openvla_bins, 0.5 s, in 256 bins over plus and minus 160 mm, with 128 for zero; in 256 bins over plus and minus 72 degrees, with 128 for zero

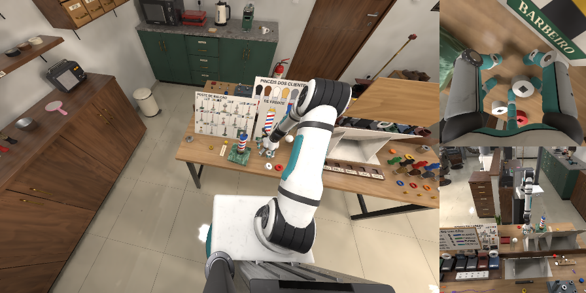R 311 27 1017, -11 49 87, 85 49 -17, 72, tips 0 -43 146, 40 -13 146, 28 34 147, -28 34 147, -39 -13 146. Base. Camera 888, 0 -54 -84

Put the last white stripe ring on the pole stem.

128 122 117 128 128 128 119 128 128 128 128 128 128 126 130 128 130 130 128 128 128 128 128 128 128
